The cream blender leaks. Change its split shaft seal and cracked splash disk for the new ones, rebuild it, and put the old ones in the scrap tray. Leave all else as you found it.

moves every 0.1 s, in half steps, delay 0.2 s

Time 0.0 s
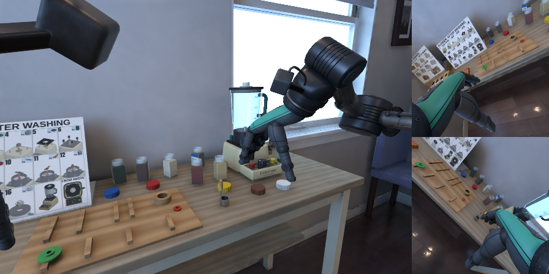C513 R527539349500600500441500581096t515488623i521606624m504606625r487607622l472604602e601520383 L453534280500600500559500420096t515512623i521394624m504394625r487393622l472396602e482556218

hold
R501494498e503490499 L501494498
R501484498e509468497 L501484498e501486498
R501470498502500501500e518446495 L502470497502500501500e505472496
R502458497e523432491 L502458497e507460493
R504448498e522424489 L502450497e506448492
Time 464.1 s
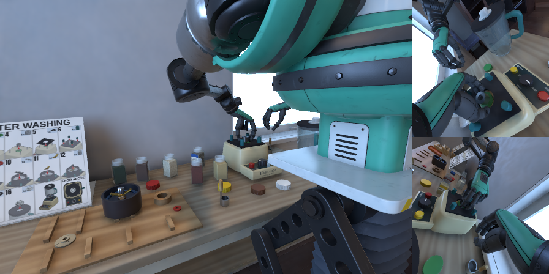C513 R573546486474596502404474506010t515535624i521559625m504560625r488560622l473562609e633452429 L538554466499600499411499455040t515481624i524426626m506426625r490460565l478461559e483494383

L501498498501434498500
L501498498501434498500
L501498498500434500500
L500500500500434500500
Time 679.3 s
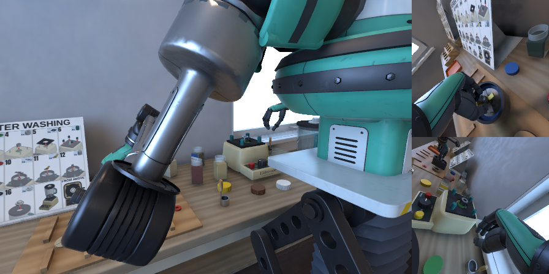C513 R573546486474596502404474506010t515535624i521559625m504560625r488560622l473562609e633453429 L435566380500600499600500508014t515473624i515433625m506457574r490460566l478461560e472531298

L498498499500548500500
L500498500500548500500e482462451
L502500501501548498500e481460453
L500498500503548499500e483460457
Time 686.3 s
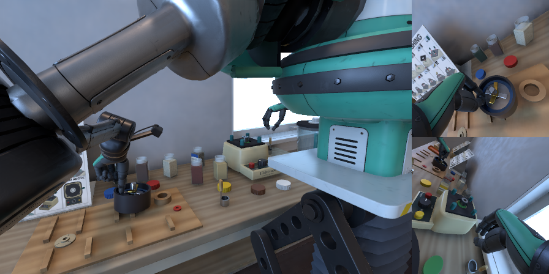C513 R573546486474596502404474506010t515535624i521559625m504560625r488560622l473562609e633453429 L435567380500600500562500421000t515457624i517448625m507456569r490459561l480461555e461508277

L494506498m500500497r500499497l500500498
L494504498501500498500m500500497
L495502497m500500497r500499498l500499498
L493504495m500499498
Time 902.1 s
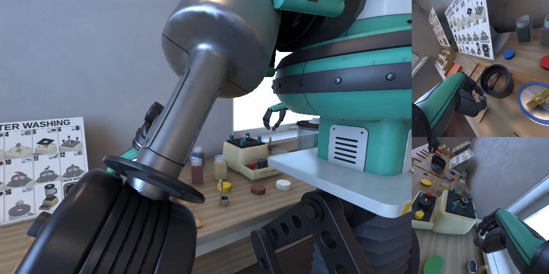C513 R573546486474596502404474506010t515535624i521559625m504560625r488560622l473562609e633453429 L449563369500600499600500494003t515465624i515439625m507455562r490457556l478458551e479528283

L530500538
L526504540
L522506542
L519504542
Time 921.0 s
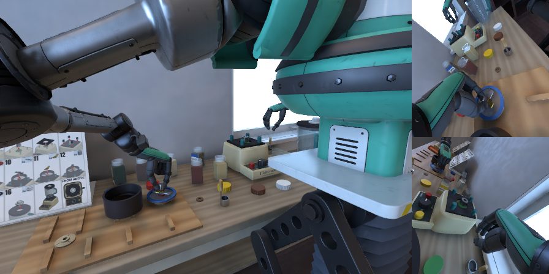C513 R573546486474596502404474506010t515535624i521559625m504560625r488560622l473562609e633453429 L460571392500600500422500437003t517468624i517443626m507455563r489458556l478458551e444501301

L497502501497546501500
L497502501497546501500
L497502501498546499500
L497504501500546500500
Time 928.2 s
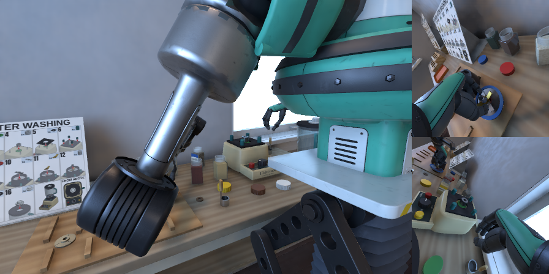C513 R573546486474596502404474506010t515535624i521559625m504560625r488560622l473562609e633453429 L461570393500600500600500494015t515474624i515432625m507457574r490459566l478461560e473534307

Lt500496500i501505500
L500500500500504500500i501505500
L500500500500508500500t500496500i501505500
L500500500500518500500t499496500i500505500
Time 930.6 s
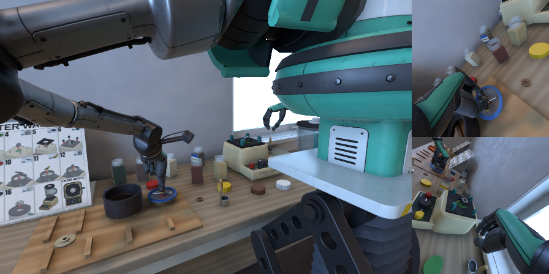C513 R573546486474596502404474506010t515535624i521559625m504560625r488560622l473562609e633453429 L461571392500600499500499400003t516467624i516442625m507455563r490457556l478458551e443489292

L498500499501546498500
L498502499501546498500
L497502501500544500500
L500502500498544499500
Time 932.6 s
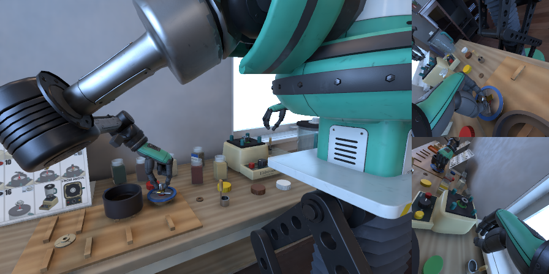C513 R573546486474596502404474506010t515535624i521559625m504560625r488560622l473562609e633453429 L460571392500600500400500496003t516467624i516442625m507455563r490457556l478458551e446509315

L498502499t499488496i502511496
Lt499490497i502510497
Lt499488496i502512496
Lt500487496i502513495
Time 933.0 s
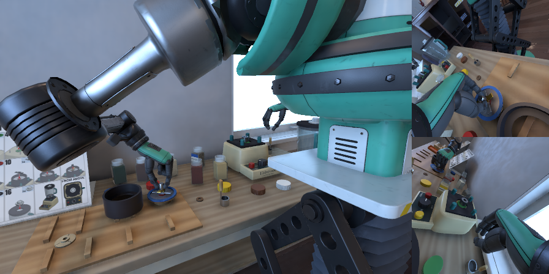C513 R573546486474596502404474506010t515535624i521559625m504560625r488560622l473562609e633453429 L460571392500600500400500503003t515467624i516442625m507455563r490457556l478458551e446510317

Lt500486496i502514495
hold
L500500500500500500500t500490497i502510497
Lt500496499i501504499
Lt500501500i500499500
Lt500501500
Lt500502500i499498500
Lt500502500i499498500
Lt500506500i499493500m500500502r500501501l500501501
Li500493500r500501504l500500503
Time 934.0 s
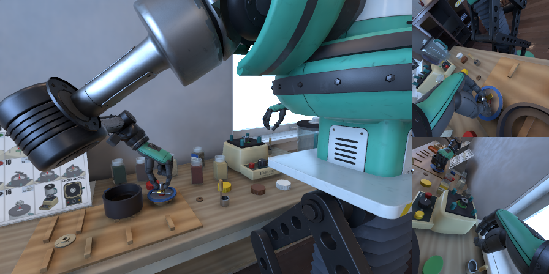C513 R573546486474596502404474506010t515535624i521559625m504560625r488560622l473562609e633453429 L460571392500600499400500503007t515469624i515440626m507455563r490457556l478458551e447510317

Lm499501507l500502505
Lm499501504r500501507l500501503
L500498500m500501506l501502504
L500496500m500500505r500501504
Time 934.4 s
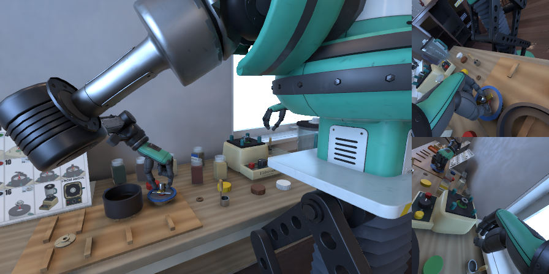C513 R573546486474596502404474506010t515535624i521559625m504560625r488560622l473562609e633453429 L460571392500600499400500503015t515474624i515432626m506456567r490458560l478460555e447510317

L500492500499498502500m500500505l501501503
L498490499499492502500r500500501l500500502
L498488499500484500500
L500492500500470500500
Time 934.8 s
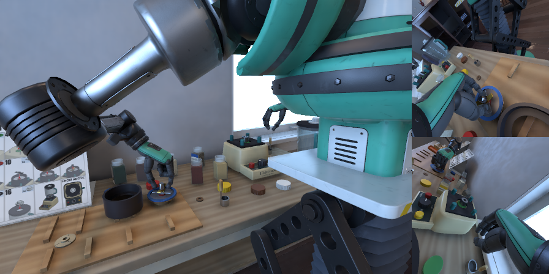C513 R573546486474596502404474506010t515535624i521559625m504560625r488560622l473562609e633453429 L460570392500600499400500502015t515475624i515432626m506457573r490460565l479461559e446509316

L500496500500458500500
L500500500500450500500
L501500498500448500500
L501500498500448500500
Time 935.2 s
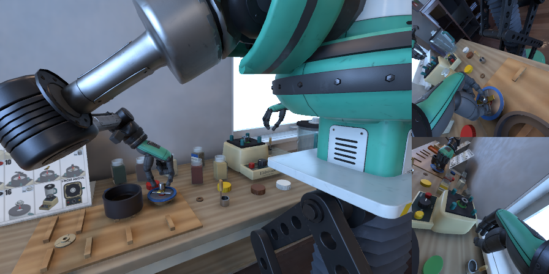C513 R573546486474596502404474506010t515535624i521559625m504560625r488560622l473562609e633453429 L460569392500600499402500479015t515475624i516432626m506457574r490460566l479461560e445506309

L500498500502446501500
L502498501503446499500
L502498501503448499500
L500500500500448500500
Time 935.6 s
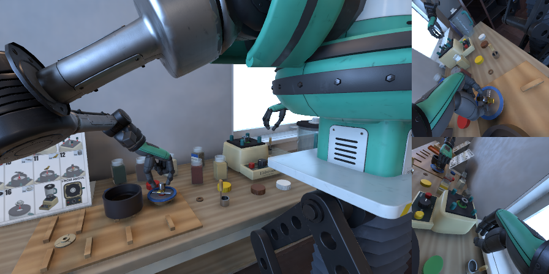C513 R573546486474596502404474506010t515535624i521559625m504560625r488560622l473562609e633453429 L460569392500600499419499441015t515475624i516432626m506457574r490460566l479461560e444500301

L498500499499446502500
L500500500500446500500
L500498500502446501500
L501498498502446501500
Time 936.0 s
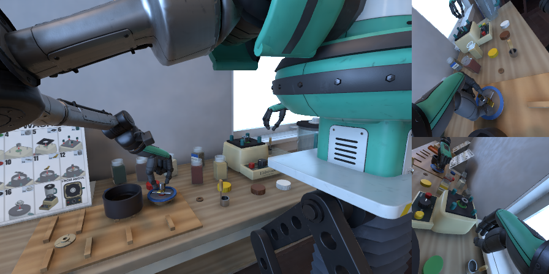C513 R573546486474596502404474506010t515535624i521559625m504560625r488560622l473562609e633453429 L460569392500600498443499418015t515475624i516432626m506457574r490460566l479461560e442490296

L501500498500448500500
L501500498500448500500
L500500500500446500500
L502500501500446500500
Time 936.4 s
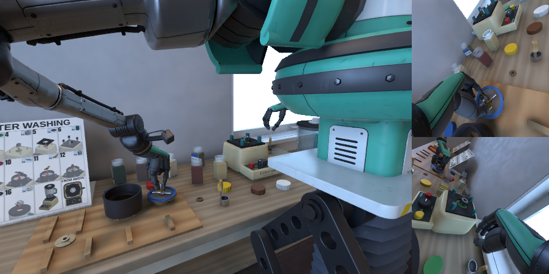C513 R573546486474596502404474506010t515535624i521559625m504560625r488560622l473562609e633453429 L460569392500600499476499403015t515475624i516432626m506457574r490460566l479461560e441483295

L502500501500444500500
L500500500502444501500e514542487
L498500499502446501500
L497498501502446501500
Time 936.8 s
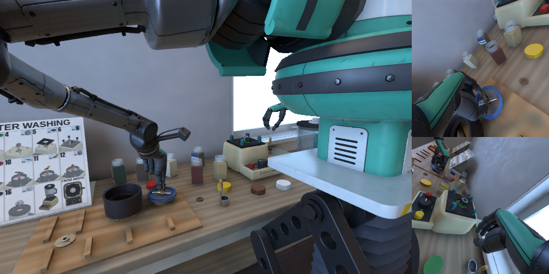C513 R573546486474596502404474506010t515535624i521559625m504560625r488560622l473562609e633453429 L461569392501600499514499401015t515475624i516432626m506457574r490460566l479461560e442487293

L499498502499446502500
L500500500499446502500
L503502499500446500500
L500500500500446500500
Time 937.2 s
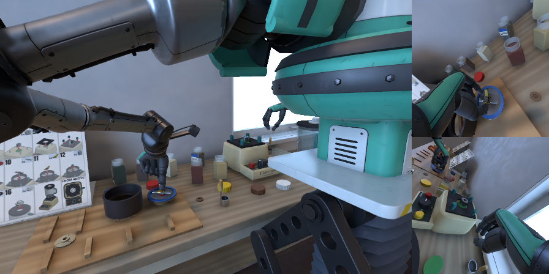C513 R573546486474596502404474506010t515535624i521559625m504560625r488560622l473562609e633453429 L461569392500600500553500415015t515475624i516432626m506457574r490460566l479461560e448502291

L502500501497446501500
L502500501497446501500
L503500499499448502500
L502500501499448502500e536554539
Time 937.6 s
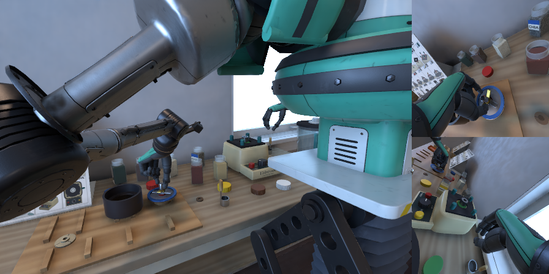C513 R573546486474596502404474506010t515535624i521559625m504560625r488560622l473562609e633453429 L461569392501600500578499438015t515475624i516432626m506457574r490460566l479461560e456517295

L502502501499448502500e535550544
L502504501500448500500e535546544
L501504498498452499500
L500502500497464501500
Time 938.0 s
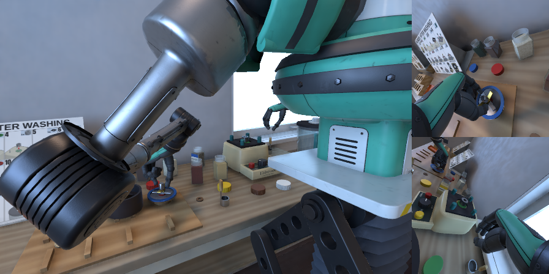C513 R573546486474596502404474506010t515535624i521559625m504560625r488560622l473562609e633453429 L461569393500600500595500470015t515475624i516432626m506457574r490460566l479461560e464527303

L500502500499476502500
L500502500500488500500
hold
hold
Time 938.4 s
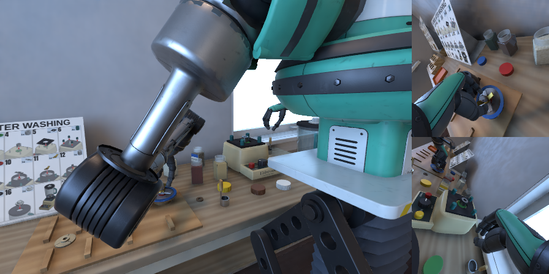C513 R573546486474596502404474506010t515535624i521559625m504560625r488560622l473562609e634453428 L461570393500600500600500494015t515475624i516432626m506457574r490460566l479461560e468531308

hold
L500500500t500495500i500505500
L499504502
Li500506500
L500504500t500496500i500506500
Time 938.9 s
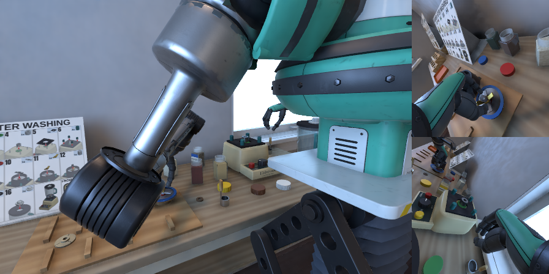C513 R573546486474596502404474506010t515535624i521559625m504560625r488560622l473562609e634453428 L461570393500600500600500494012t515472624i516434626m506457574r490460566l479461560e468531308

L500500500500504500500i500506500
L500500500500508500500t500496500i501506500
L500500500500518500500t500498500i500501499
L501500498500530500500t500495499i501507498
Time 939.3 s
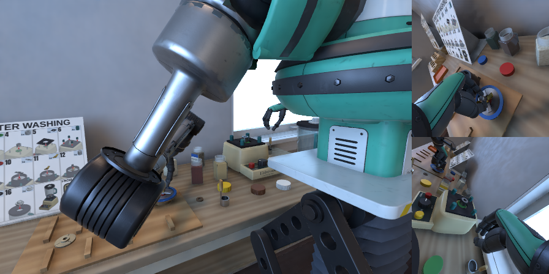C513 R573546486474596502404474506010t515535624i521559625m504560625r488560622l473562609e633453429 L460570393500600500600500492005t515468624i515440626m506457574r490460566l479461560e467531307

L500500500500540500500t501490497i502512496m500500497r500500497l500500498
L500502500500544500500t501486495i503516494l501500497
L500502500500546500500m500500497r500500497
L501502498501546498500t501485495i502515494m500500497r500500497l501499497
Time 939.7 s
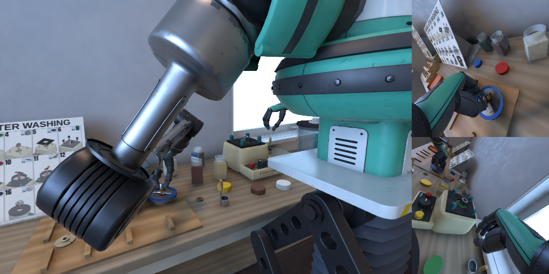C513 R573546486474596502404474506010t515535624i521559625m504560625r488560622l473562609e633453429 L460570393500600499596500471003t515467624i516442626m506456572r490459564l479461558e463526302

L501500498501544498500i502515495m500500497
L498500499500544500500t501486496m500500497r500500497l500500498
L498502499500546500500m500500497r500500497l500500498
L498502499501546498500
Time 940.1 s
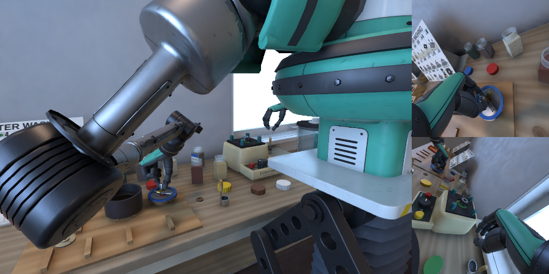C513 R573546486474596502404474506010t515535624i521559625m504560625r488560622l473562609e633453429 L461571393500600499582500442003t515467624i516442626m506456569r491460561l479460555e457517295

L501502498501544498500m500500497r499499498l500499498
L500500500500544500500
L498502499498546499500
L498502499498546499500m500499498r500499499l500499499
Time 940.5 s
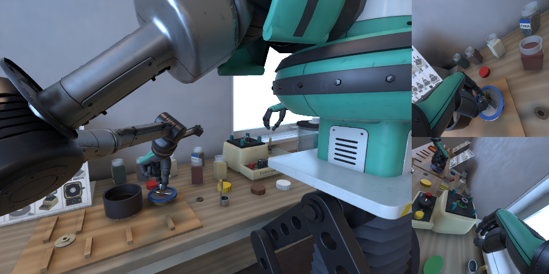C513 R573546486474596502404474506010t515535624i521559625m504560625r488560622l473562609e633453429 L461571393500600500560500420003t516467624i516443626m506456565r490459558l479460553e450506292

L498502499501544498500
L498500499501544498500
L498500499501544498500t501485495r500499499
L498502499498546499500
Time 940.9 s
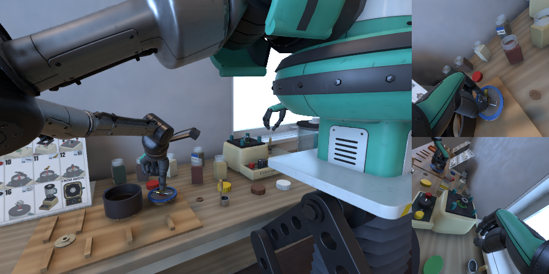C513 R573546486474596502404474506010t515535624i521559625m504560625r488560622l473562609e633453429 L461571393500600500527500404004t516468624i516443626m507455563r490458557l478458551e444493292

L500502500500546500500
L498502499500544500500
L498500499500544500500
L498500499498544499500
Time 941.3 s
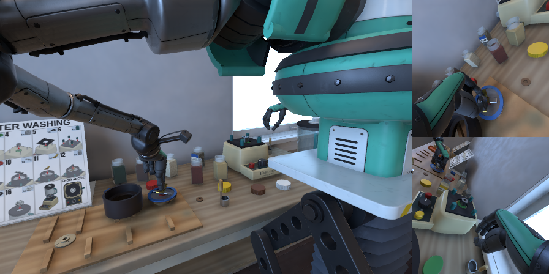C513 R573546486474596502404474506010t515535624i521559625m504560625r488560622l473562609e633453429 L461571392500600499500499400004t516468624i516443626m507455563r490457556l478458551e441485295

L498502499498546499500
L500502500501546498500
L500502500501546498500
L500502500500546500500
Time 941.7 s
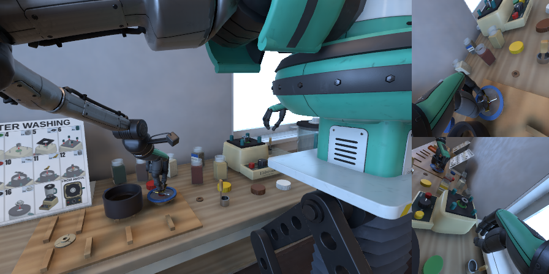C513 R573546486474596502404474506010t515535624i521559625m504560625r488560622l473562609e633453429 L460571392500600499469499405004t516467624i516443626m507455563r490457556l478458551e441485296

L500500500498546499500
L500500500498546499500
L500502500500546500500
L500502500500546500500
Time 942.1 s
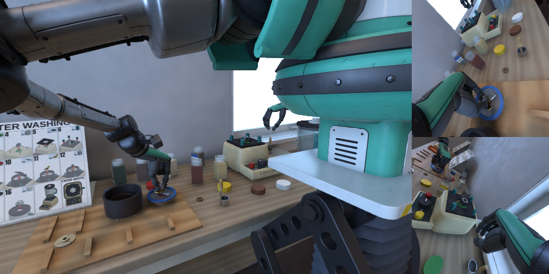C513 R573546486474596502404474506010t515535624i521559625m504560625r488560622l473562609e634453428 L460571392500600499441499419004t516467624i516443626m507455563r490457556l478458551e442492298

L500502500500546500500
L500500500500546500500
L500502500500546500500t499485496
L500502500499546502500
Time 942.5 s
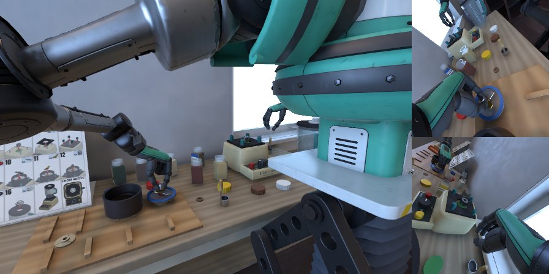C513 R573546486474596502404474506010t515535624i521559625m504560625r488560622l473562609e633453428 L460571392500600500418500442004t516467624i516443626m507455563r490457556l478458551e444500302

L500502500499546502500
L500502500499546502500
L499502502498544499500
L499502502498542499500
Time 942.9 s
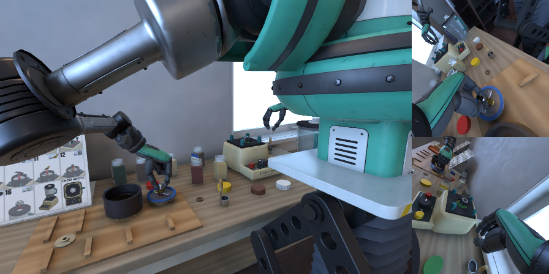C513 R573546486474596502404474506010t515535624i521559625m504560625r488560622l473562609e633453428 L460571392500600500404500471004t515467625i516443626m507455563r490457556l478458551e445506310

L499500502499536502500
L499502502499526502500
L499502502499516502500
hold
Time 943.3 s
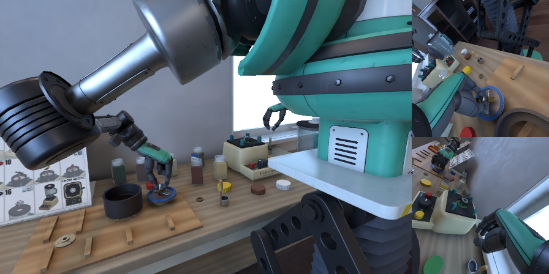C513 R573546486474596502404474506010t515535624i521559625m504560625r488560622l473562609e633453428 L460571392500600499400500498003t515467625i516443626m507455563r490457556l478458551e446509316

hold
hold
L500500500500500500500t500493498i501507498
Lt500501500i500501500
Li500499500
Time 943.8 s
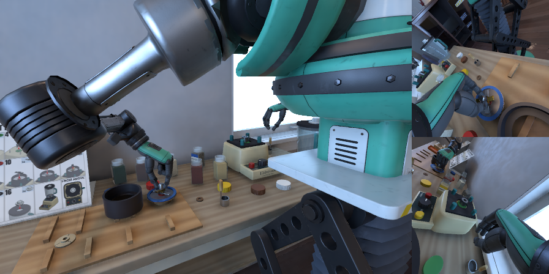C513 R573546486474596502404474506010t515535624i521559625m504560625r488560622l473562609e634453428 L460571392500600499400500503006t515469625i516441626m507455563r490457556l478458551e446509317

Lt500501500i500499500
Lt500502500i500498500
Lt500503500i500497500
Lt500507500i499490499m500502503r500500503l500501501
Lt500505499i499492499m500501504r500501504l501503503
Lt500502500m500501507r500503504l501502505
Lr500502505l500501503
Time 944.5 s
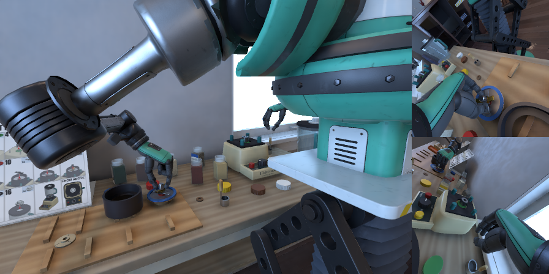C513 R573546486474596502404474506010t515535624i521559625m504560625r488560622l473562609e633453429 L460571392500600499400500503014t515474625i515434626m507456565r490458558l478459552e446509317

L500498500r500501505l500500502
L500496500m500500502r500499503l500500502
L498492499500496500500m500500502r500500502
L498490499500488500500m500500502r500500502l500500502
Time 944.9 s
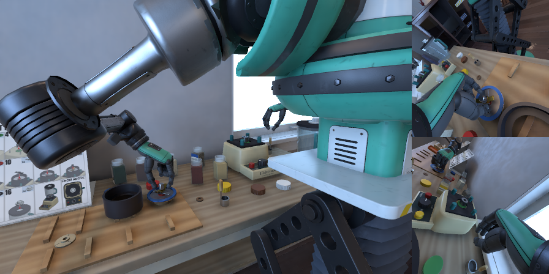C513 R573546486474596502404474506010t515535624i521559625m504560625r488560622l473562609e633453429 L460571392500600499400500503016t515475625i515431625m507457570r490460564l479461556e446509317

L500492500500478500500m500500502
L500496500500464500500m500500502l500500502
L500498500502454501500
L499500497500448500500
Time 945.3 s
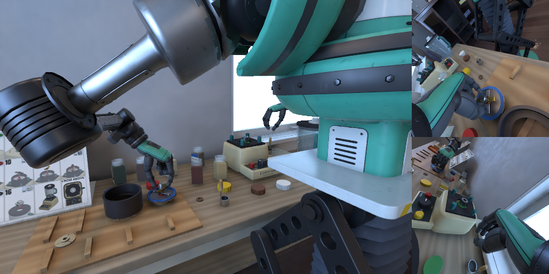C513 R573546486474596502404474506010t515535624i521559625m504560625r488560622l473562609e634453428 L460569392500600499400500492016t515475625i515431625m507457573r490460566l478461559e445507313

L501500498500448500500
L500498500500446500500
L500498500502446501500
L500500500502446501500
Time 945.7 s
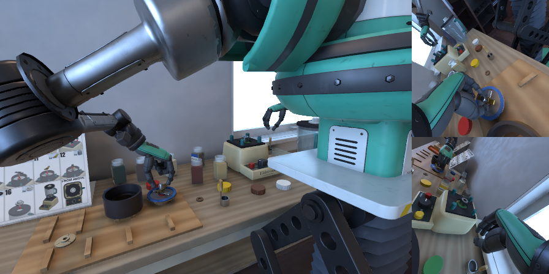C513 R573546486474596502404474506010t515535624i521559625m504560625r488560622l473562609e633453429 L460569392500600499409500458016t515475625i515431625m507457574r490460566l478461560e444502304

L500500500502448501500
L500500500500448500500
L498500499500446500500
L498500499500446500500
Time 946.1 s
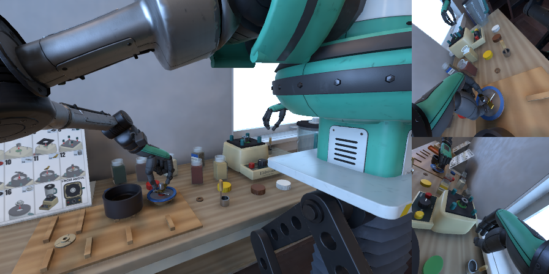C513 R573546486474596502404474506010t515535624i521559625m504560625r488560622l473562609e633453429 L460569392500600499432499427016t515475625i515431625m507457574r490460566l478461560e442493298

L500500500502446501500
L501500498502446501500
L503500499500446500500
L503500499500448500500
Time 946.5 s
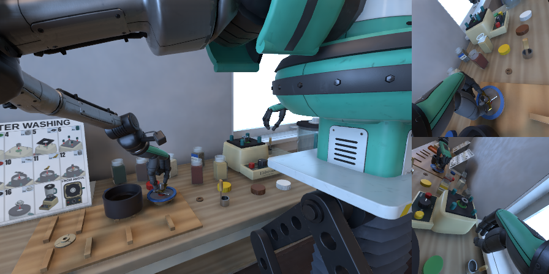C513 R573546486474596502404474506010t515535624i521559625m504560625r488560622l473562609e633453429 L460569392500600499463499407016t515475625i515431625m507457574r490460566l478461560e441484296

L502500501500446500500
L500500500500446500500
L499498502500446500500
L499498502502446501500e510540492
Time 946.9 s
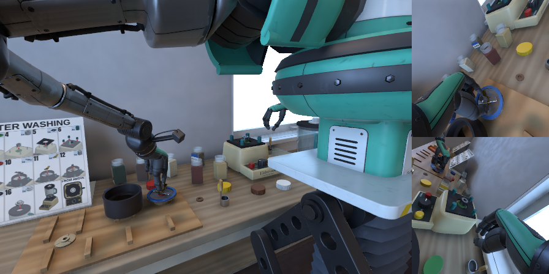C513 R573546486474596502404474506010t515535624i521559625m504560625r488560622l473562609e633453429 L461570392500600499504499400016t515475625i515431625m507457574r490460566l478461560e441484295

L499498502502444501500e516552491
L499498502502444501500
L500498500499446502500
L499502497499446502500
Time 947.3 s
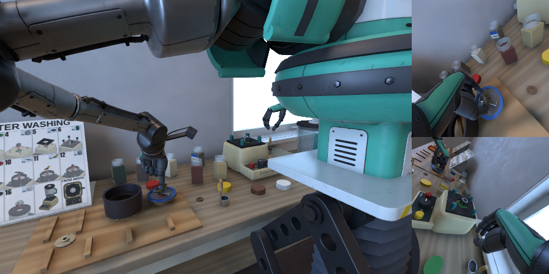C513 R573546486474597502404474506010t515535624i521559625m504560625r488560622l473562609e634453428 L460569393501600500537500407016t515475625i515431625m507457574r490460566l478461560e444493293

L500500500499448502500
L500500500500448500500
L503500499498446499500
L503500499497446501500
